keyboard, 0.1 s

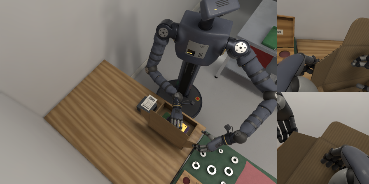R 198 1186 309, -10 57 -81, -6 -82 -57, 67, tips 15 6 125, 21 88 126, 4 87 126, -12 87 121, -27 88 110. L 316 1158 245, -60 65 47, 62 0 79, 92, tips 15 5 125, 21 -103 125, 4 -100 125, -13 -100 122, -28 -99 105. Base. Camera 1386, -4 89 44, 100 5 0

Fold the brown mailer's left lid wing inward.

R> little 0 -1 0 L> w3 x4 index 1 1 0
